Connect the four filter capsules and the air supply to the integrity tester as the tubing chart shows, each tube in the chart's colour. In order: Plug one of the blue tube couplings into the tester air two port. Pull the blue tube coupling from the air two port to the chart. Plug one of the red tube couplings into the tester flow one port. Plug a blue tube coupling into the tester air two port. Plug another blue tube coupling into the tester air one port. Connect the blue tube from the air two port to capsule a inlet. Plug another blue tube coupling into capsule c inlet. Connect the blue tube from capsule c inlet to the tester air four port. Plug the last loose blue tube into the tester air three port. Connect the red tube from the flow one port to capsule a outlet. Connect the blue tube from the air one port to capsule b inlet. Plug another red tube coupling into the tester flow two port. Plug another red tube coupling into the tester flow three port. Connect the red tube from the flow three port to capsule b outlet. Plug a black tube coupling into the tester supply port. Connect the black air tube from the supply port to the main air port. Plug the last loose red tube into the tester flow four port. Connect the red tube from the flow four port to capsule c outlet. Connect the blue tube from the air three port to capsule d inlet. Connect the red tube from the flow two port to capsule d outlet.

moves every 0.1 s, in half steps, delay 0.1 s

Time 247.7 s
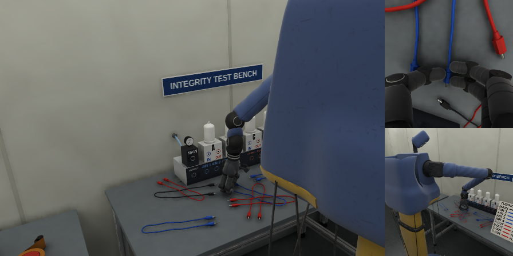C519 R529693589488599507448500415006t500483658i515510659m485512660e619541616

hold
Rt500507497i500495498m500493497
hold
Rt500508496m500492497
Rt500509495i500494497m500492496
hold
Rt500510494i500493496m500491495
hold
hold
Rt500512494i500492496m500489495
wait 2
Rt500513493i500491496m500488494
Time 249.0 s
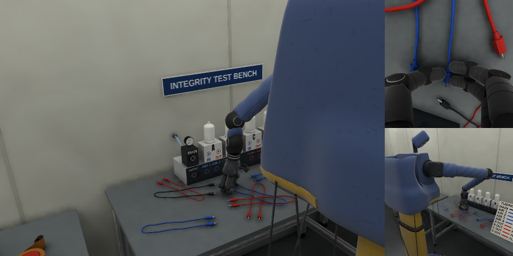C519 R529693589488599507448500415005t500484659i515509659m485512661e619541616

hold
Rt500514492i500490495m500487493
hold
Rt500515491i500490494m500486493
hold
R500496498t500516490i500489494m500485492
R500476498500502500500
R499452506500510500500t500517489i500488493m500484491
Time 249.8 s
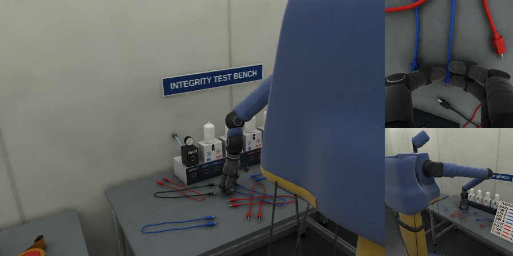C519 R529692589488599507448500415005t500484659i515509660m485512661e619541616

R498434524500530498500
R496432543498548496500t500518489i500487493
R493446553498554496500e502478504
R490466559498550496500t500519488i500486492m500483490e496486502
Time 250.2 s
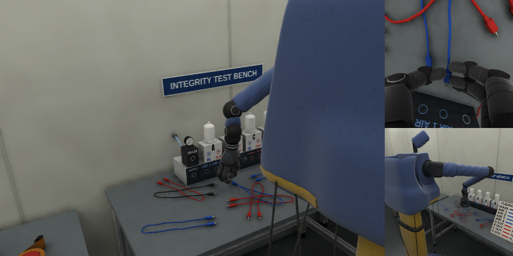C519 R529680595491599509429500430004t500484659i515509660m485512661e622536617

R483490558500536498500e488500499
R479506550500520498500t500520487i500485491m500482490e484510498
R480514540e484510498
R485512528500502500500t500521486m500481489
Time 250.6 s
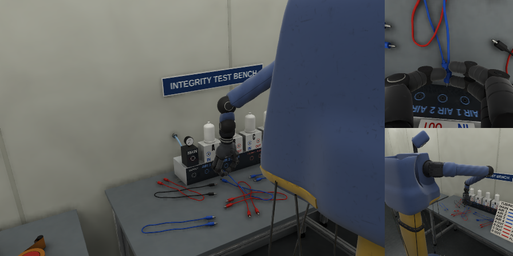C519 R526679607495599509415500448004t500484660i515509660m485512661e620535617

R491506513
R498500504
R500496498
hold
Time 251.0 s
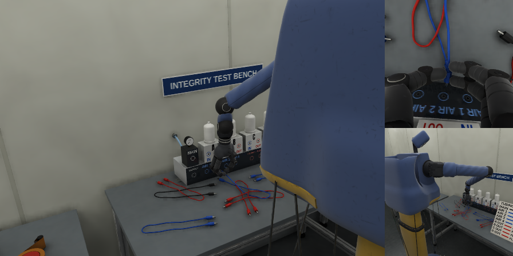C519 R524681610495599509415500448004t500484660i515509660m485512662e618536617

hold
R495496509
R492496521500502500500
R490494523
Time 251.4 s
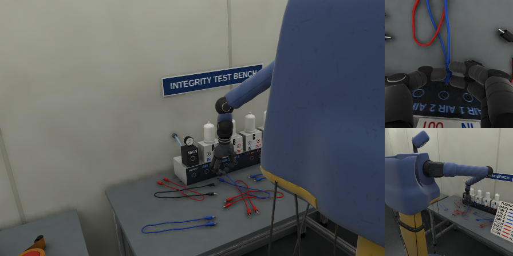C519 R524681612494599509415500448004t500484660i515509660m485512662e618536617

R494494519498500498500
R495494511
hold
hold
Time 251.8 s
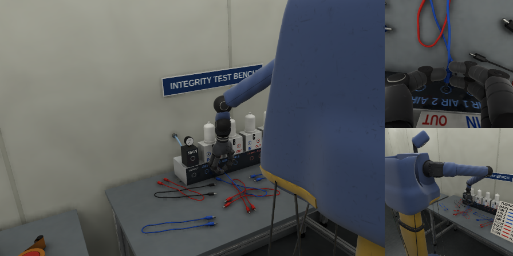C519 R522680615495600508414500448004t500484660i515509660m485512662e617536617

hold
hold
R496498504
R493500511
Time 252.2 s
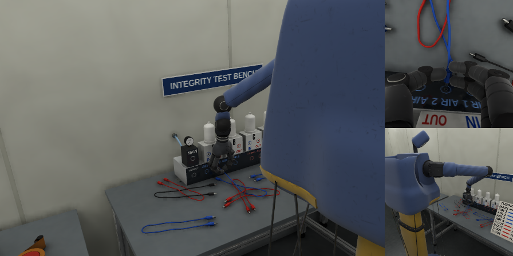C519 R522680616495600508414500448004t500484660i515509660m485512662e617536617

R491502511
R493502507
R494502505
R496502502
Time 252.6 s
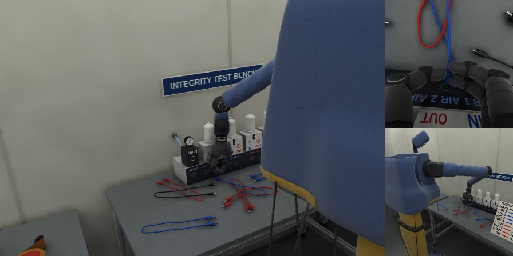C519 R521681618495600508414500448004t500484660i515509660m485512662e615536617

R498500502
R498500502
R498498502
R496498502
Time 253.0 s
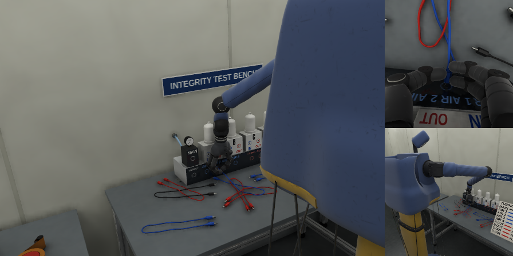C519 R520682619495600508414500448004t500484660i515509660m485512662e615537616

R496496502
R496496502
hold
hold
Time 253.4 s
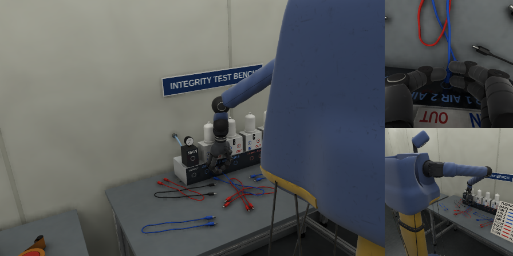C519 R520682620495600508414500448004t500484660i515509660m485512662e615537616

hold
R496496502
R493496507
R491496511
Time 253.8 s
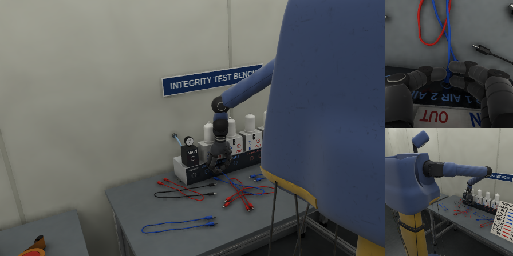C519 R520682620495600508414500448004t500484660i515509660m485512662e614537616

R491496511e490498499
R491496513e488496499
R489496515
hold
